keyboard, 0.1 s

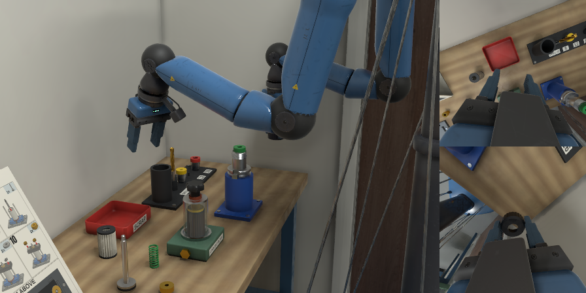R 164 481 1589, -1 100 0, -54 -1 84, 49. L -186 417 1292, -23 93 28, 78 0 62, 54. Camera 645, 0 31 95, 100 1 0

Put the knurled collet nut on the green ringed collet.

R> a4 r9 s7 q3 x10
